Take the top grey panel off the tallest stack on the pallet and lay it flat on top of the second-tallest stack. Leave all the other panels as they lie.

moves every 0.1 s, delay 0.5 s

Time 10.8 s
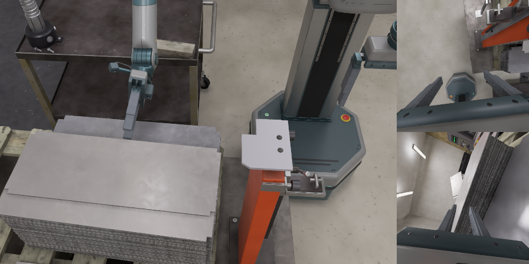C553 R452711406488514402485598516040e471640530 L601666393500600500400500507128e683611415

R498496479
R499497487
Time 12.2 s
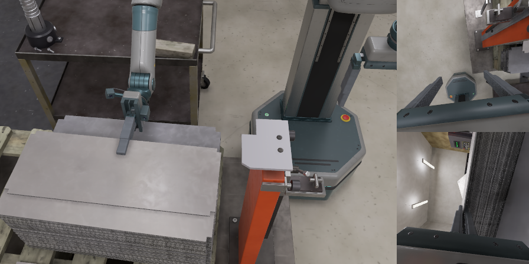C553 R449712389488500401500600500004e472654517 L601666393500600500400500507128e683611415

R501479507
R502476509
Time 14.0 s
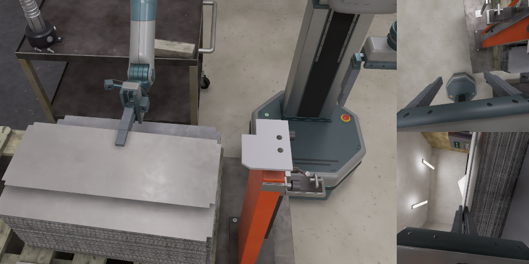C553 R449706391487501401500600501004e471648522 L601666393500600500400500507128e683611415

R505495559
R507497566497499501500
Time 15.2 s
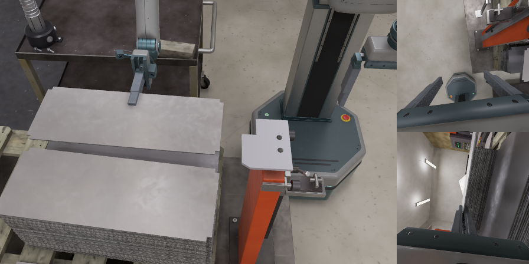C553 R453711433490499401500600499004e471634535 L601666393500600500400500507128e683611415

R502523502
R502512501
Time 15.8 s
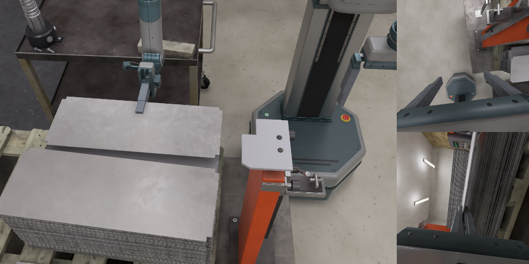C553 R454737444490500400500600500004e472655527 L600666393500600500400500507128e683611415

hold
hold
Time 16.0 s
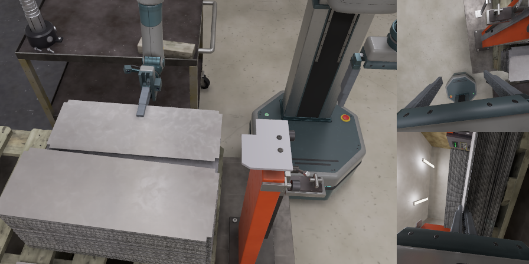C553 R454739444490500400500600500004e472656527 L600666393500600500400500507128e683611415

hold
R501494501
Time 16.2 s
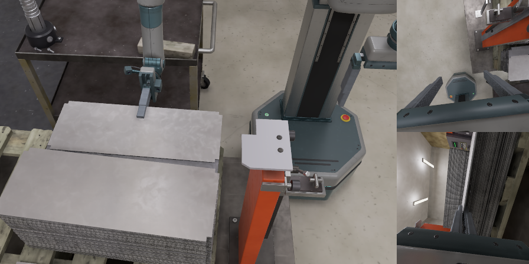C553 R454740443490500400500600500004e473657526 L601666393500600500400500507128e683611415

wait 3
R501495501500500500518
R501495503
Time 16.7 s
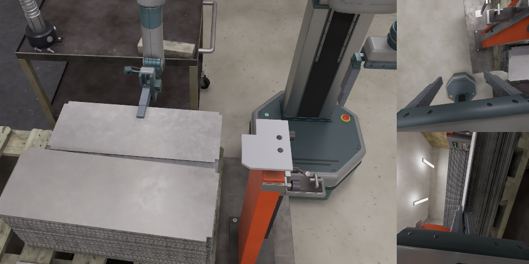C553 R454740443490500400500600500004e473657526 L601666393500600500400500507128e683611415

R503499512
R503501521
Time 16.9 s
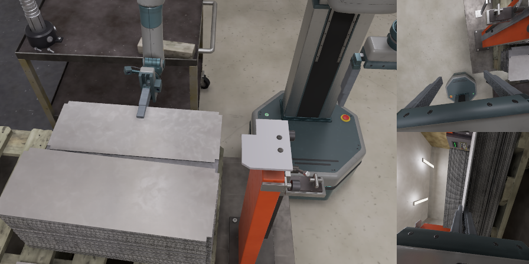C553 R454740443490500400500600500004e473657527 L601666393500600500400500507128e683611415

R503501533
R504500542
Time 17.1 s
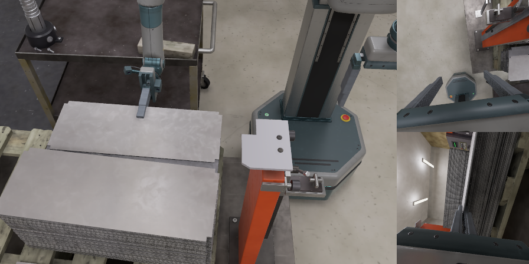C553 R454739443490500400500600500021e473656527 L601666393500600500400500507128e683611415

R505499542
R504498534
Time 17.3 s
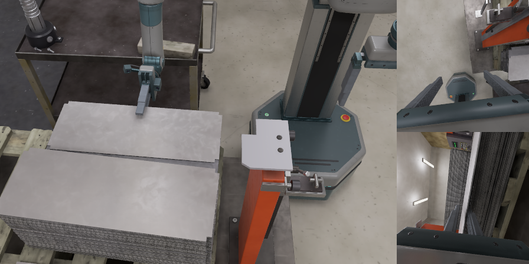C553 R454739444490500400500600500022e472656527 L601666393500600500400500507128e683611415

R502497521
R500496509499501500478
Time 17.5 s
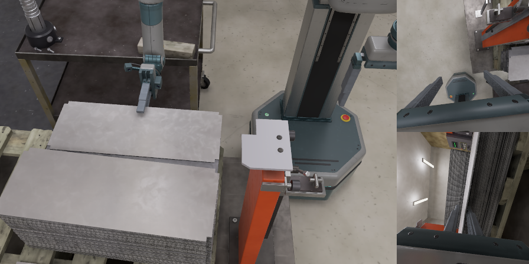C553 R454739449490500400500600500022e472655528 L601666393500600500400500507128e682611415

R499496499
R499497490
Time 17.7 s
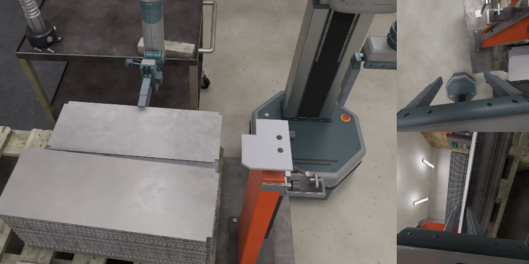C553 R455739456490501400500600501022e472655529 L601666393500600500400500507128e682611415

R499497481
R498498474
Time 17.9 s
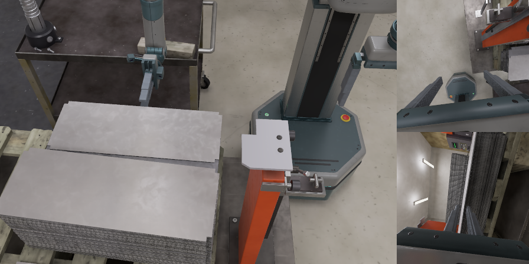C553 R455739460490500400500600500022e472654530 L601666393500600500400500507128e683611415

R498498468
R497498465
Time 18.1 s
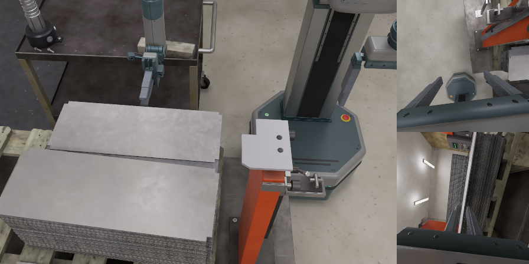C553 R455739460490500401500600500000e472654530 L601666393500600500400500507128e683611415

R498498467e501504491
R499498472e501504491
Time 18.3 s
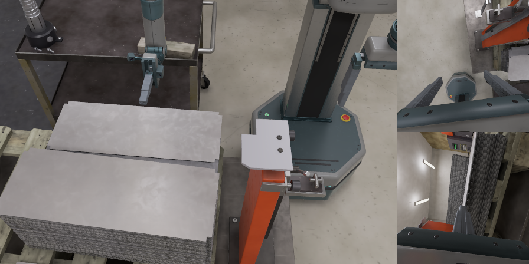C553 R455739458489500401500600500000e472654530 L601666393500600500400500507128e683611415

R500498480e501503493
R500498487e500504493
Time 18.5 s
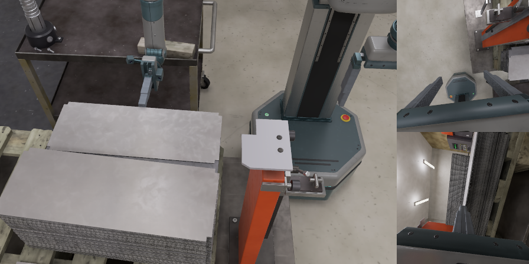C553 R454739453489500401500600500000e472655529 L601666393500600500400500507128e682611415

R500498493e500503495
Re500503497
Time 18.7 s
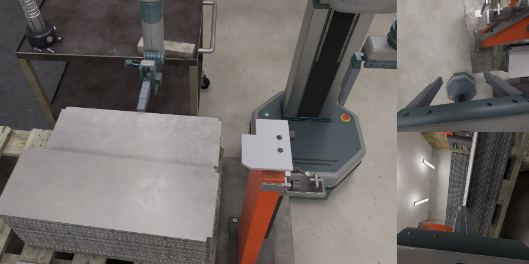C553 R453739447489500401500600500000e472655528 L601666393500600500400500507128e682611415

hold
hold
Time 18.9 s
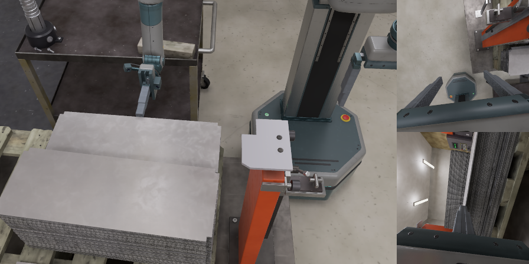C553 R453739443489500401500600500000e472656526 L601666393500600500400500507128e683611415

hold
R502498506
